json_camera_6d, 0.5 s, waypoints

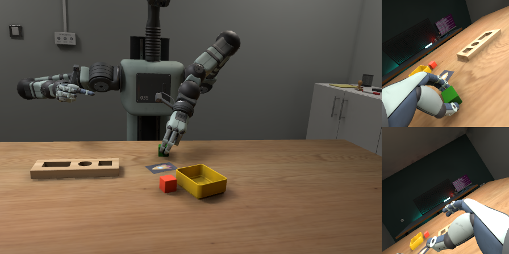R -328 -102 976, 90 20 -39, -41 7 -91, 61, tips 13 2 104, 20 76 105, 5 75 105, -9 34 56. L -76 61 944, -38 91 12, -8 -17 98, 29, tips 13 -17 105, 20 -60 105, 6 -59 105, -8 -36 47. Camera 332, 6 -96 -26
{"right": {"position": [-0.328, -0.102, 0.976], "rotation": [0.151, -0.978, -0.144, -0.406, 0.072, -0.911], "gripper": 0.061, "thumb": [0.013, 0.002, 0.104], "index": [0.020, 0.076, 0.105], "middle": [0.005, 0.075, 0.105], "ring": [-0.009, 0.034, 0.056]}, "left": {"position": [-0.076, 0.061, 0.944], "rotation": [-0.919, -0.368, -0.141, -0.084, -0.167, 0.982], "gripper": 0.029, "thumb": [0.013, -0.017, 0.105], "index": [0.020, -0.060, 0.105], "middle": [0.006, -0.059, 0.105], "ring": [-0.008, -0.036, 0.047]}}

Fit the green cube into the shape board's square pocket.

{"right": {"position": [-0.254, -0.096, 0.953], "rotation": [0.449, -0.873, -0.188, -0.277, 0.064, -0.959], "gripper": 0.052, "thumb": [0.013, 0.005, 0.105], "index": [0.020, 0.073, 0.106], "middle": [0.005, 0.074, 0.105], "ring": [-0.008, 0.034, 0.056]}, "left": {"position": [-0.051, -0.003, 0.937], "rotation": [-0.917, -0.357, -0.178, -0.127, -0.163, 0.979], "gripper": 0.058, "thumb": [0.013, -0.003, 0.105], "index": [0.020, -0.075, 0.105], "middle": [0.006, -0.075, 0.106], "ring": [-0.008, -0.034, 0.054]}}
